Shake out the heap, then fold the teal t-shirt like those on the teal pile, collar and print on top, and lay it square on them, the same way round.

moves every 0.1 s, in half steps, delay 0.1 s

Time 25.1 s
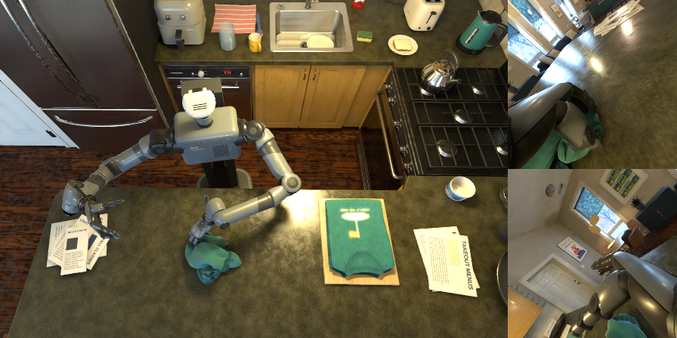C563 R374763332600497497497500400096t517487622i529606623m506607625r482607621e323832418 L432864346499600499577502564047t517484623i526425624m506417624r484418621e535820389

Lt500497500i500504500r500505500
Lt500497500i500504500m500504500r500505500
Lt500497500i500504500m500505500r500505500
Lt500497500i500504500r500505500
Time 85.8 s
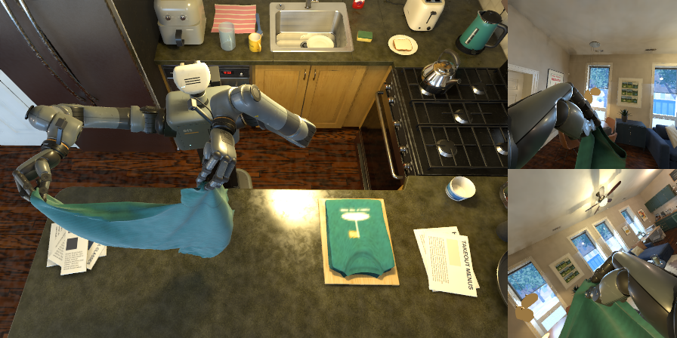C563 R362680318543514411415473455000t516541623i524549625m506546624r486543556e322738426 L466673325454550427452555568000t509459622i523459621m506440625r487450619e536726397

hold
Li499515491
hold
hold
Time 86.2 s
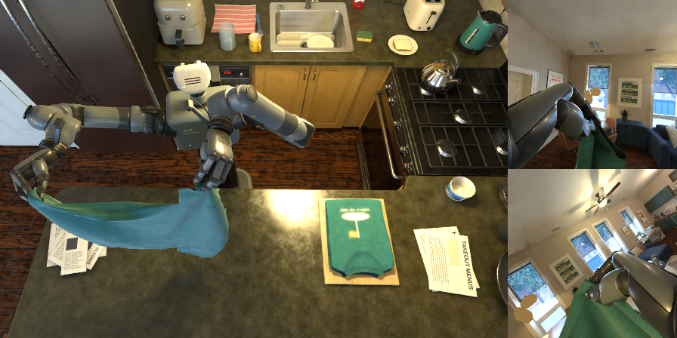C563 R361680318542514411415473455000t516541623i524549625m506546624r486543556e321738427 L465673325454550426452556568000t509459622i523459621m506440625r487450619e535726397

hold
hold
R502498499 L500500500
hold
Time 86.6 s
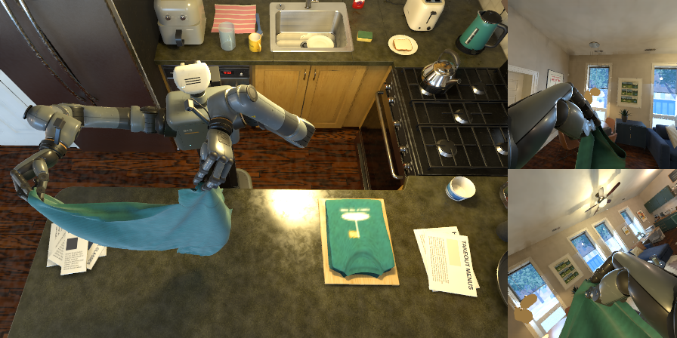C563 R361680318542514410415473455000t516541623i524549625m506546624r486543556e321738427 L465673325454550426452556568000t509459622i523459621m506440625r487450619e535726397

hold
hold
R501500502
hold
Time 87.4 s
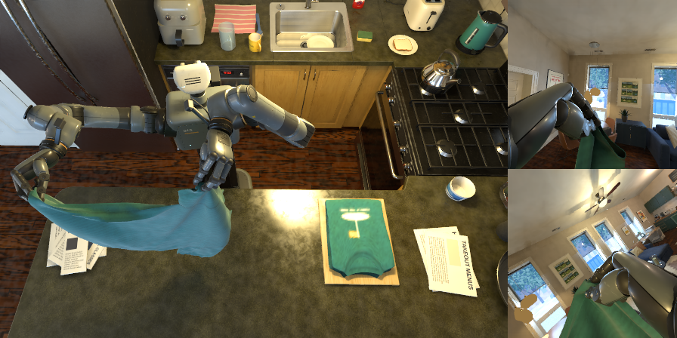C563 R361680318542514410415473455000t516541623i524549625m506546624r486543556e322738426 L465673325454550426452556568000t509459622i523459621m506440625r487450619e535726397

hold
hold
hold
hold
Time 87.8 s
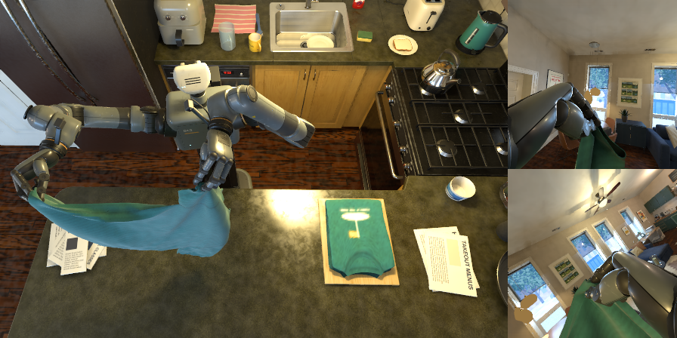C563 R361680318542514410415473455000t516541623i524549625m506546624r486543556e322738426 L465673325454550426452556568000t509459622i523459621m506440625r487450619e535726397

hold
hold
hold
hold
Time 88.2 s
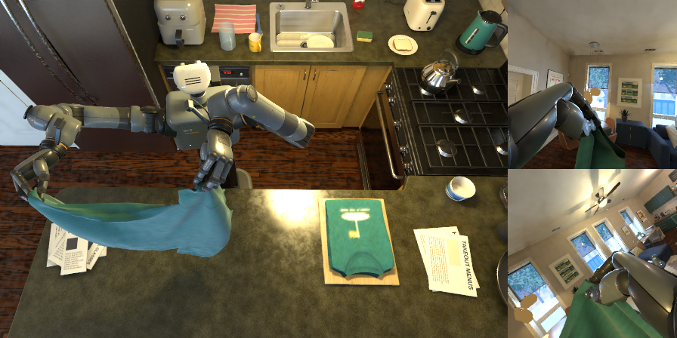C563 R361680318542514410415473455000t516541623i524549625m506546624r486543556e322738426 L465673325454550426452556568000t509459622i523459621m506440625r487450619e535726397

hold
hold
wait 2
R498500501
hold
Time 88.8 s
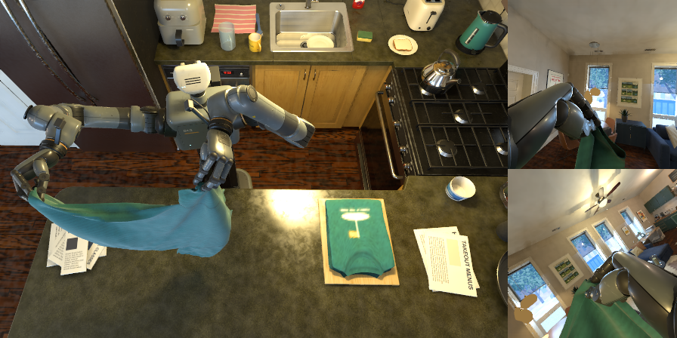C563 R361680318542514411415473455000t516541623i524549625m506546624r486543556e322738426 L465673325454550426452556568000t509459622i523459621m506440625r487450619e535726397

R498500501
R498502499500502500500
R498502499
R498502499
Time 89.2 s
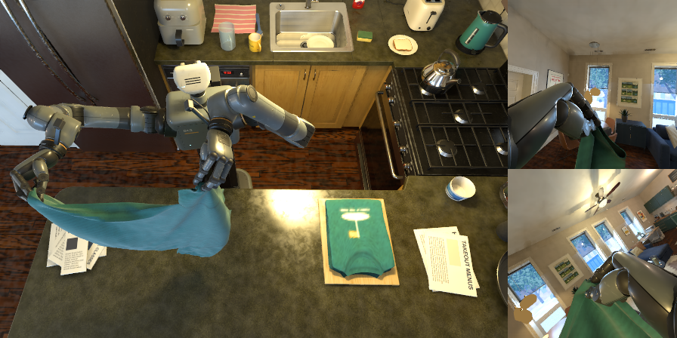C563 R360680318542514410414473456000t516541623i524549625m506546624r486543556e321738427 L465673325454550426452556568000t509459622i523459621m506440625r487450619e535726397

R496502499499502498500e498506494
R496502499e498510492
R496500499e498508494
R495504495e498506494
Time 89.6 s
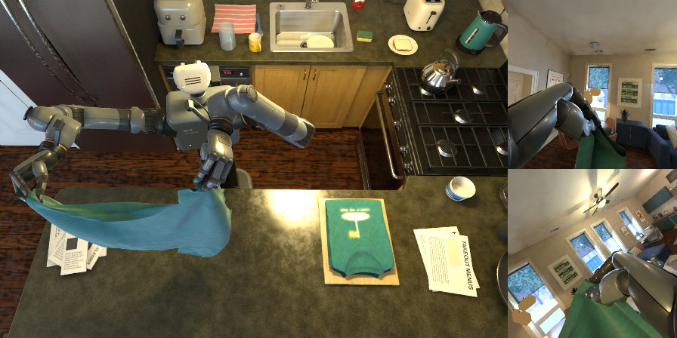C563 R360681318541514410414474457000t516541623i524549625m506546624r486543556e321739426 L465673325454550426452556568000t509459622i523459621m506440625r487450619e535726397

R495504495500502500500
R497502497
R497504495e498506494
R498502494e499506490
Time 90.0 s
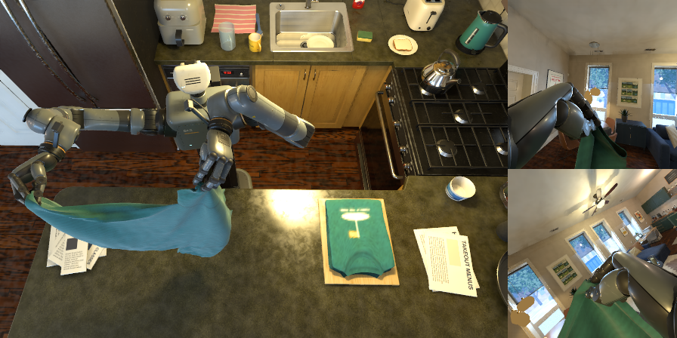C563 R358682317540514410413474457000t516541623i524549625m506546624r486543556e321740425 L465673325454550426452556568000t509459622i523459621m506440625r487450619e535726397

R500500494e499506490
R498502492e500504492
R500500492499500498500e500502492
R502502491e501502489
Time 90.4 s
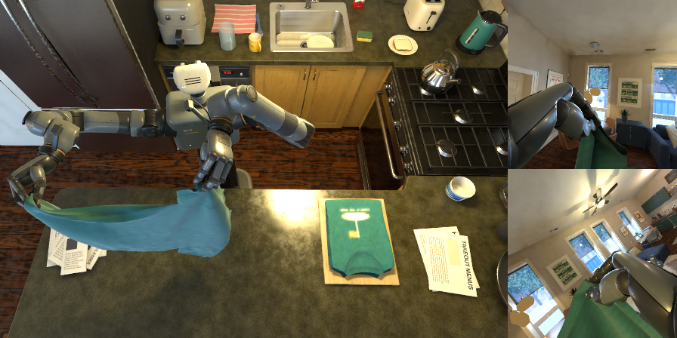C563 R358682315540514410413474457000t516541623i524549625m506546624r486543556e321742423 L465673324454550426452556568000t509459622i523459621m506440625r487450619e535726397

R504500493e501502489
R504500493e501500489
R506498492e502498491
R508498492e503498489
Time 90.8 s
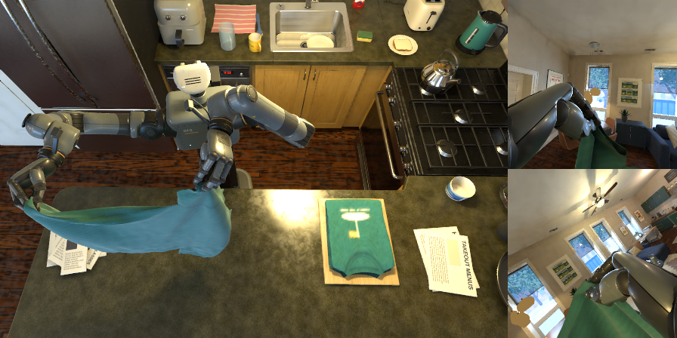C563 R358682313540513409413474458000t516541623i524549625m506546624r486543556e321742421 L465673325454550426452556568000t509459622i523459621m506440625r487450619e535726397

R508496492e503498489
R509496494500498500500e503498489
R509496494e502498491
R509496494
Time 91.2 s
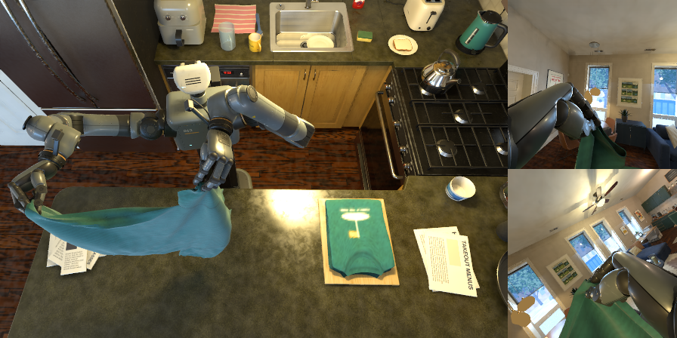C563 R360682311541513410413474457000t516541623i524549625m506546624r486543556e322741418 L465673325454550426452556568000t509459622i523459621m506440625r487450619e535726397

R509496495e502494493
R510496497501498502500e503494495
R512496497e503494495
R510494497e504494493
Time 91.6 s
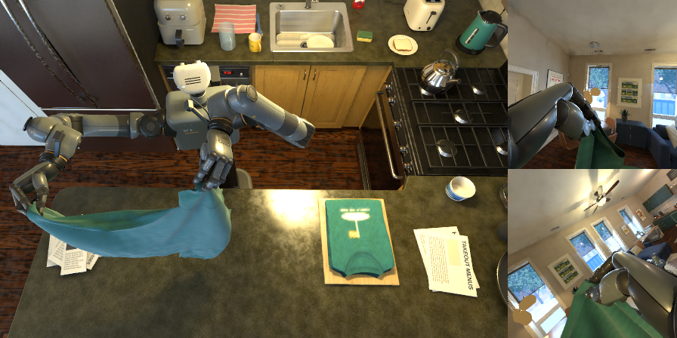C563 R362681309542514410414474456000t516541623i524549625m506546624r486543556e322740417 L465673325454550426452556568000t509459622i523459621m506440625r487450619e535726397

R508494498e503494495
R506494498e503496495
R506496500e501496498
R506496500501500502500e502496499
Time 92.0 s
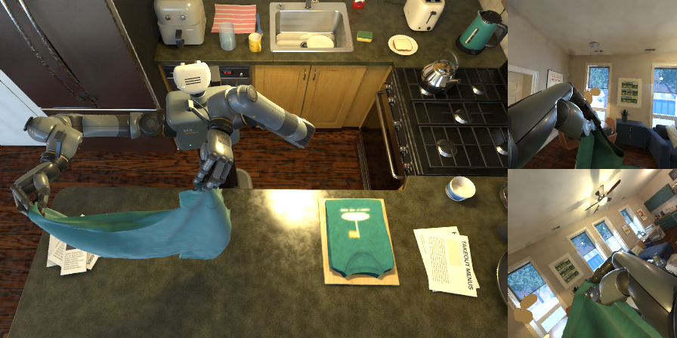C563 R364680309542514410414474456000t516541623i524549625m506546624r486543556e323739415 L465673325454550426452556568000t509459622i523459621m506440625r487450619e535726397

R506498498
hold
R502500499
hold
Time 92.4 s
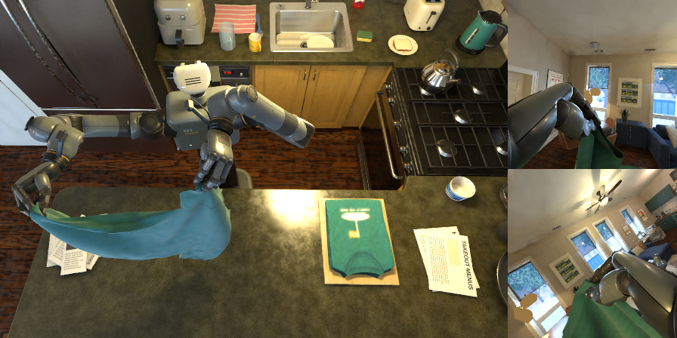C563 R365680309542515410414473456000t516541623i524549625m506546624r486543556e323738415 L465673325454550426452556568000t509459622i523459621m506440625r487450619e535726397

hold
hold
hold
hold
hold
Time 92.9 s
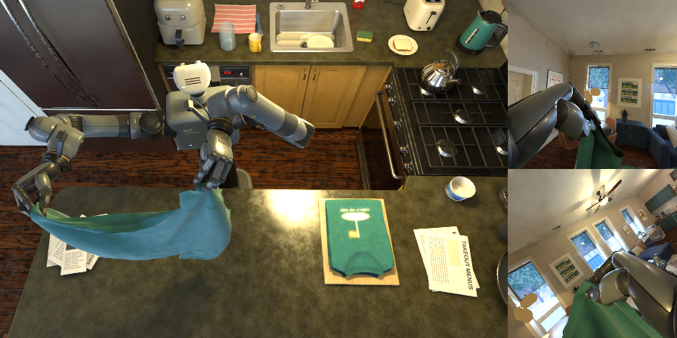C563 R365680308542515410414473456000t516541623i524549625m506546624r486543556e324738414 L465673325454550426452556568000t509459622i523459621m506440625r487450619e535726397

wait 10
R508492492497500503500 L512496491496496499500
R518484476493500506500 L525490479491494496500
R533478454493500506500 L544488457489494497500
R548476433493500506500 L563486433487494497500
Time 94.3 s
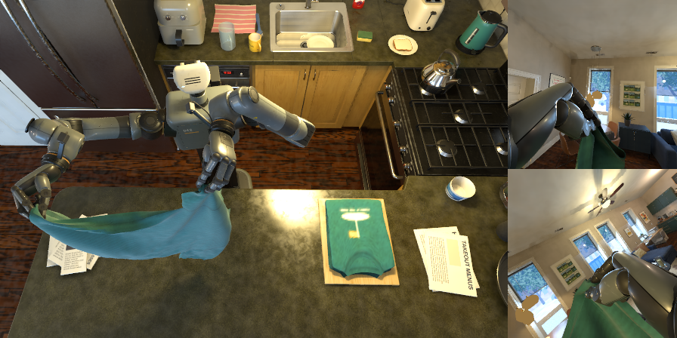C563 R367678305542513410415470456000t516541623i524549625m506546624r486543556e325739410 L468671322457547423451560564000t509459622i523459621m506440625r487450619e536726397

R564472414491500505500 L582486413487492497500
R573470403491502505500 L594486402487492497500
R579470396491502506500 L602488394487494497500
R583474393491502506500 L605492391487494497500
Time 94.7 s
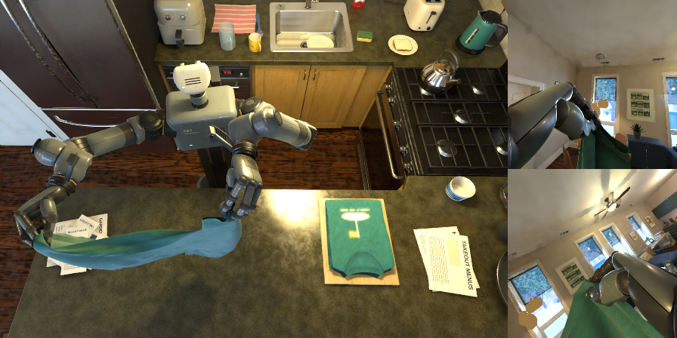C563 R380672285541511410417464458000t516541623i524549625m506546624r486543556e336740388 L486668302462541417450566555000t509458622i523459621m506440625r487450619e538730397

R582480389491500505500 L609498390487492497500
R580488389491500505500 L605506391487492497500
R574500397491502505500e603464466 L596514397485492498500
R566508407491502505500e597456484 L586520406485492498500
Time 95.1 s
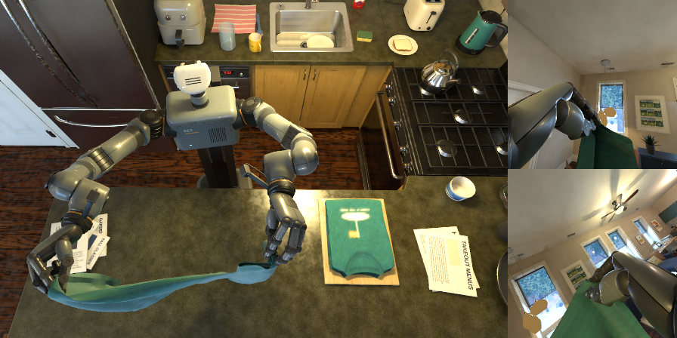C563 R399668261541509409419458459000t516541623i524549625m506546624r486543556e359734372 L510668277468534412449572547000t509458622i523459621m506440625r487450619e534732393

R552516424491502505500e589462491 L573528424485492498500
R540526441491502505500e573476495 L557536441484492496500
R526544460491502505500e538496496 L540552458484492496500
R514564475491502506500e495510495 L525572470489492497500i499515491
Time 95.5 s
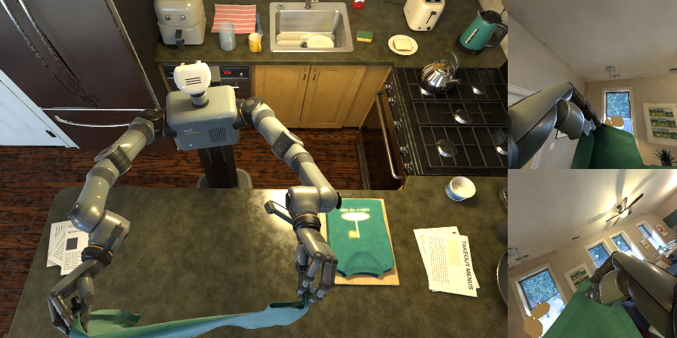C563 R410673245540505408420453463000t516541623i524549624m506546624r486543556e379726369 L525676261473526407449578536000t509458622i523459621m506440625r487450619e525733387

R499592490504498515500e449518501 L507594488502498491500
R486612504516496522500e418522510 L493610506513504486500
R479624529522494527500 L484624531521504484500e580580534
R477628552522494529500 L479626553522506484500e581578548
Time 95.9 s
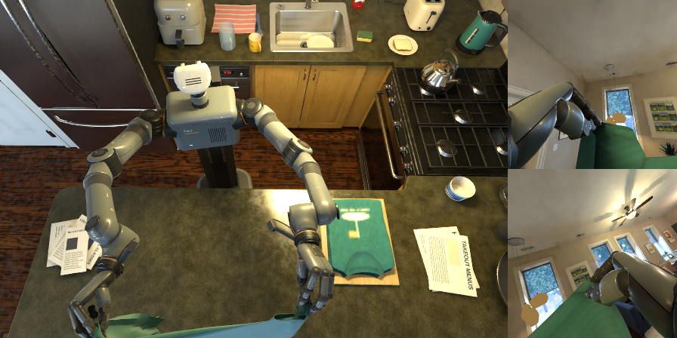C563 R410695243540515410428445458000t516542623i524549625m506546624r486543556e370730370 L526699259476531408455581538000t509458622i523460621m506439625r487450619e535746388

R474626571522494529500 L479624574522506484500e579570562
R474620586524494529500 L477622589523506485500
R475614600524494529500 L476616602525506485500
R474610611525494531500 L472612611524508483500
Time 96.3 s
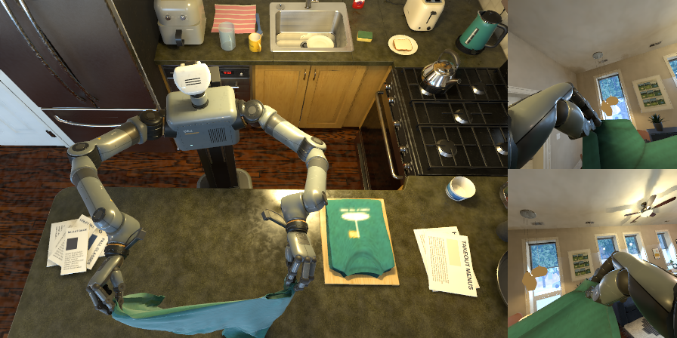C563 R405723259538538416442439446000t516542623i524550625m506546624r486543556e348735379 L522727276478547415466578552000t509458622i523460621m506439625r487450619e553762400

R469604616525494531500 L470604618524508483500
R468598620522492529500 L471600622524506483500
R471592616522492529500 L470594618524506483500
R472588609525494531500 L470588612526508483500
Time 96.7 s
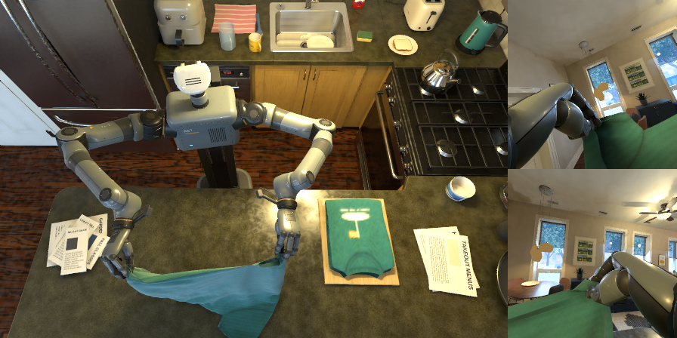C563 R399747285532559425458438434000t516542623i524550625m506546624r486543556e332737396 L516750302481563424478572566000t508457621i523460621m506439625r487450619e565764422

R476574594525494531500 L474574596526508483500
R481556576524494527500 L479560576522506484500
R487530545515496519500 L487532545516504490500t513466481
hold
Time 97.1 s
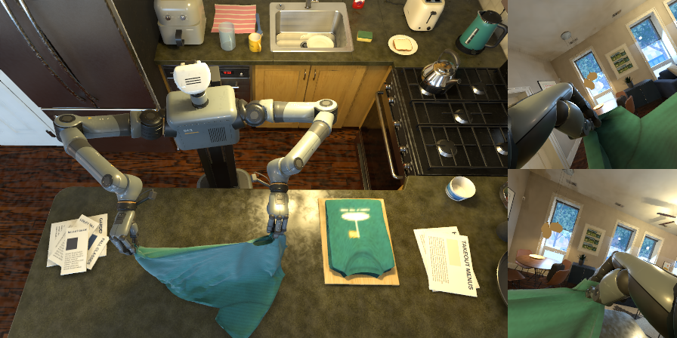C563 R395762304521575437472443423000t516542623i524550625m506546624r486543556e324738411 L511765321486576436489563577000t510455621i523465619m506438626r487450619e569755440

Li499509494
hold
L502500499
hold
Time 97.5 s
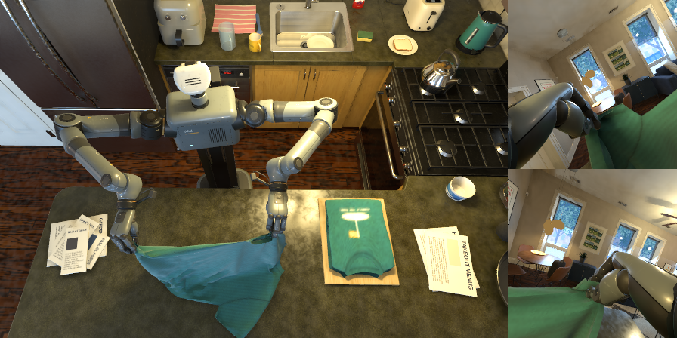C563 R395763304520576439473444422000t516542623i524550625m506546624r486543556e324738413 L511765321486577438490561578000t511453620i522465618m506437626r487451619e569754441

hold
R499498502 L501496504
hold
L500500500
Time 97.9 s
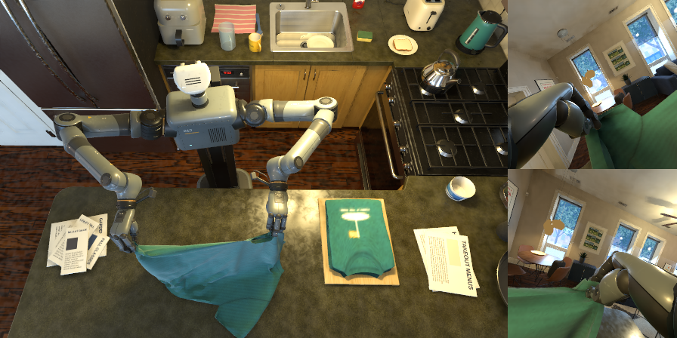C563 R394762305520576438473444422000t516542623i524550625m506546624r486543556e324738413 L511765322487577438490562578000t511453620i522465618m506437626r487451619e569754441

hold
hold
hold
hold
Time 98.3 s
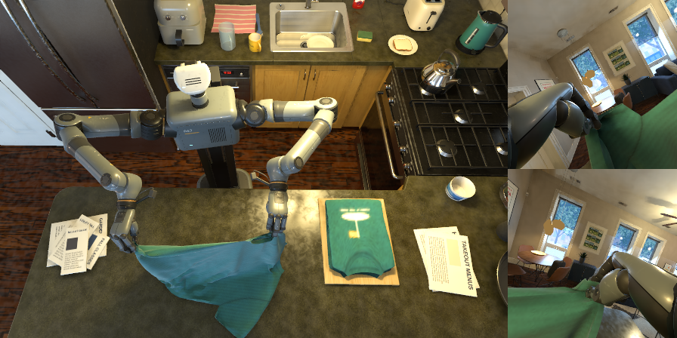C563 R394762305520576438473444422000t516542623i524550625m506546624r486543556e324738413 L511765322486577438490561578000t511453620i522465618m506437626r487451619e569754441

hold
hold
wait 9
R499498498 L501500498 B499500500
R501498496 L501498496 B498500500
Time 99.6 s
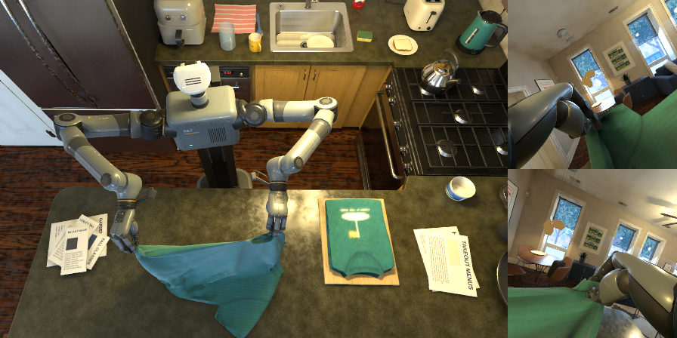C563 R394762305520576438473444422000t516542623i524550625m506546624r486543556e324738413 L511765322486577438490561578000t511453620i522465618m506437626r487451619e569754441

R501500496 L501498496 B497500500
R500500494 L502498493 B496500500
R502498491 L502500491 B494500500
R501498489 L501500489 B493500500
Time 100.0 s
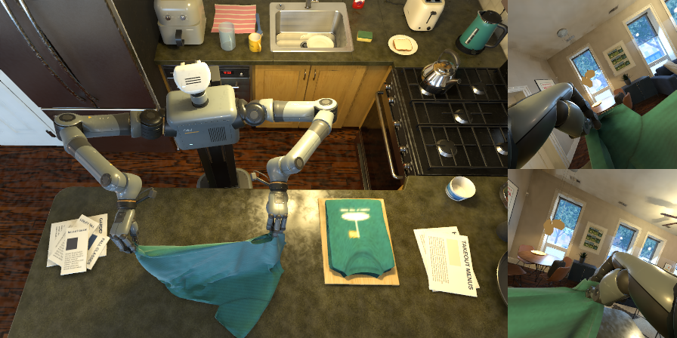C563 R394762305520576439473444422000t516542623i524550625m506546624r486543556e324738413 L511765321487577438490561578000t511453620i522465618m506437626r487451619e569755441

R501498487 L503498487 B493500500
R502498485 L502498485 B492500500
R504500482 L504500482 B491500500
R503500481 L503500481 B490500500
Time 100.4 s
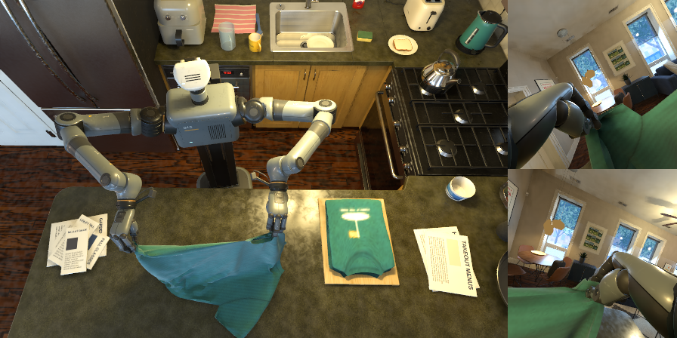C563 R394762305520576439473444422000t516542623i524550625m506546624r486543556e325738413 L511765322486577438490561578000t511453620i522465618m506437626r487451619e568757441

R503498481 L503498481 B489500500
R502498479 L502498479 B488500500
R502498477 L504498478 B488500500
R504500476e511492480 L504498476 B487500500
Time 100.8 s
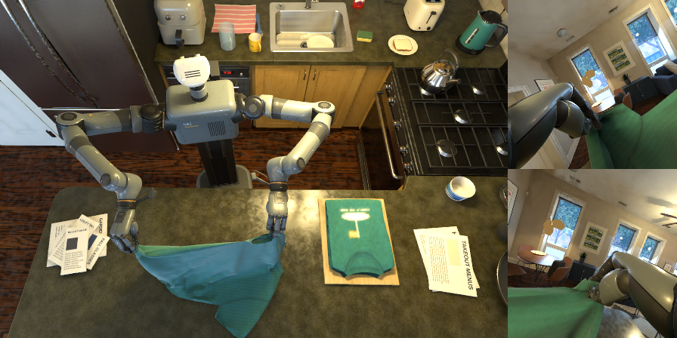C563 R394762305520576439473444422000t516542623i524550625m506546624r486543556e325739414 L511765322487577438490561578000t511453620i522465618m506437626r487451619e567760441

R505500474 L503498474 B486500500
R503498474 L505500474 B486500500
R503500472 L505500472 B485500500
R504500470 L504498470 B485500499
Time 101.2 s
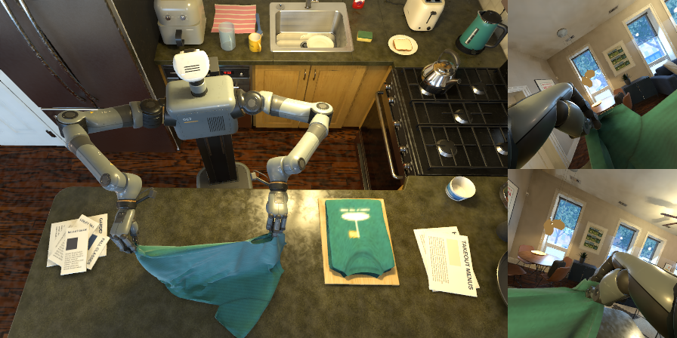C563 R395762305520576439473444422000t516542623i524550625m506546624r486543556e327738416 L511765322486577438490561578000t511453620i522465618m506437626r487451619e565762442

R504500470 L504498470 B485500499
R504498470 L504498470 B484500500
R504498470 L506498469 B483500500
R504498470 L506498469 B483500500
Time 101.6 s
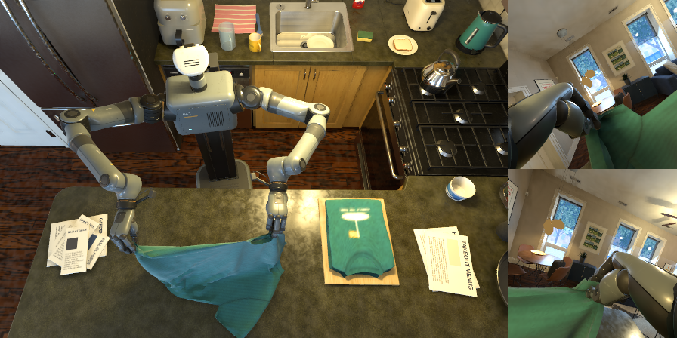C563 R394762304520576439473444422000t516542623i524550625m506546624r486543556e329738417 L511765321486577438490561579000t511453620i522465618m506437626r487451619e562764443

R504498470 L504496470 B483500500
R506498467 L504500468 B483500500
R505500465 L505500465 B483500500
R504500468 L506500467 B484500500
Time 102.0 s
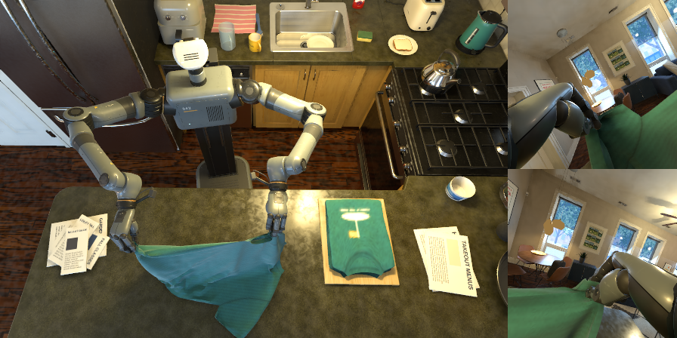C563 R394762305520576439473444422000t516542623i524550625m506546624r486543556e331739420 L510765322486577438490561578000t511453620i522465618m506437626r487451619e558766445

R504498468 L506498467 B484500500
R506498467 L504498468 B483500500
R504500470 L504498470 B483500500
R505498472 L505498472 B484500500
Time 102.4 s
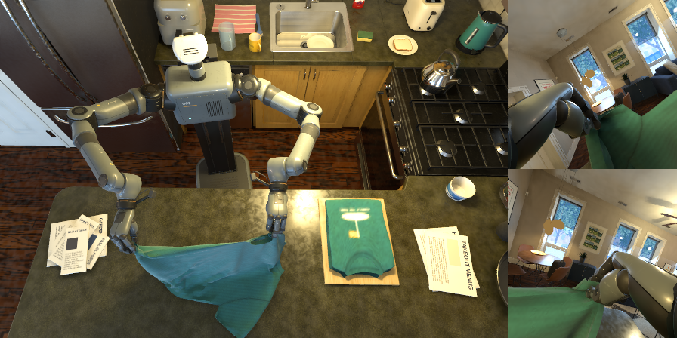C563 R394762304520576439474444422000t516542623i524550625m506546624r486543556e334739422 L510765321486577438490561579000t511453620i522465618m506437626r487451619e554767446

R505498472 L505498472 B484500500
R504500470500500500500 L506498469 B485500500
R504500470 L504500470 B485500500
R505498472 L503498472 B486500500
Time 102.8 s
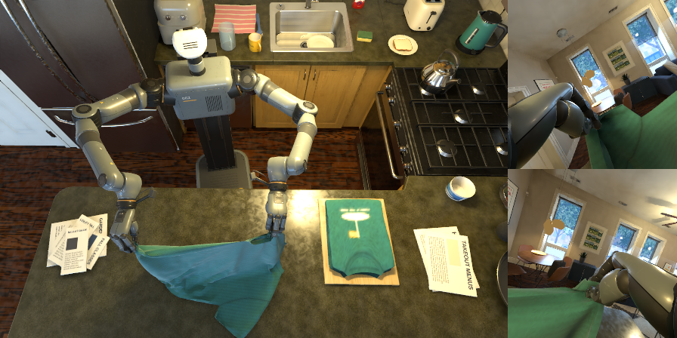C563 R394762305520577439473444422000t516542623i524550625m506546624r486543556e337740424 L511765321486577438490561579000t511453620i522465618m506437626r487451619e550767448

R503498474 L506500476 B486500500
R502498477 L504498476 B487500500
R504498478 L504498476 B488500499
R504498478 L502498479 B489500499
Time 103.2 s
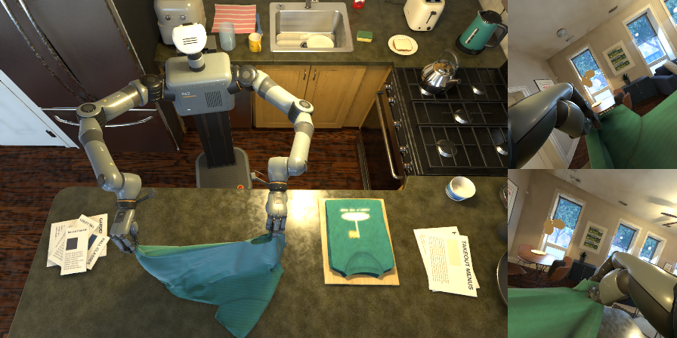C563 R394762305520577439473444421000t516542623i524550625m506546624r486543556e340741427 L511765321486577438490561579000t511453620i522465618m506437626r487451619e545767450

R504500478 L502500479 B489500500
R501500481 L503500481 B490500500
R502498483 L504500484 B491500500
R502498485 L503498487 B492500500
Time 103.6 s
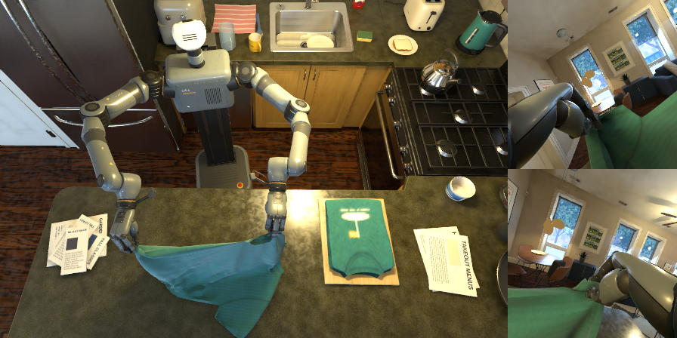C563 R394762305520577439473444421000t516542623i524550625m506546624r486543556e343742429 L510765321486577438490561579000t511453620i522465618m506437626r487451619e541767451

R503500487 L503498487 B492500500
R501500489 L503498487 B493500500
R502498491e510494497 L501500489 B495500500
R500498492 L500500494 B496500500
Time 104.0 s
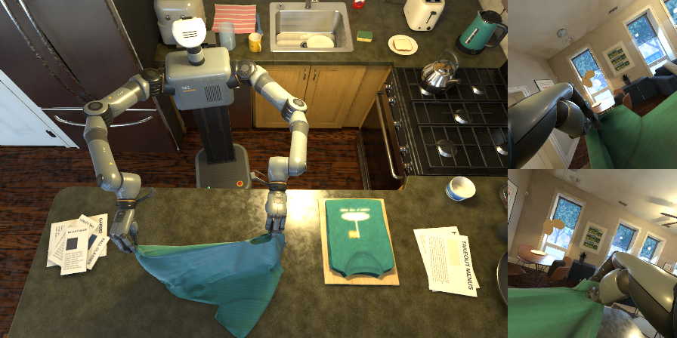C563 R394762305520576439473444422000t516542623i524550625m506546624r486543556e345743430 L510765322486577438490561578000t511453620i522465618m506437626r487451619e538767452

R500498494 L502500493 B497500500
R501502498500500500500 B498500500
R499500498
L500498500
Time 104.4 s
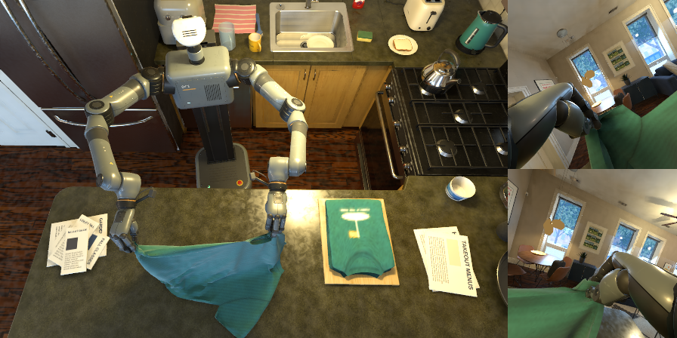C563 R394762305520576438473444422000t516542623i524550625m506546624r486543556e346742431 L510765321486577438490561578000t511453620i522465618m506437626r487451619e537767452

hold
hold
hold
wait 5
R498508507 L500506506
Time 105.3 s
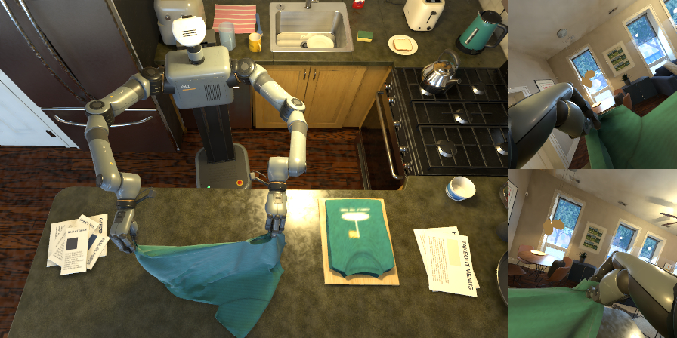C563 R394762305520576438473444422000t516542623i524550625m506546624r486543556e347742431 L510765321486577438490561578000t511453620i522465618m506437626r487451619e537767452

R498516515502500501500 L498516515502498499500
R497528526505500503500 L496526524504498499500
R494536533505498505500 L498532530506498498500
R496544538505498505500 L495538535508496498500
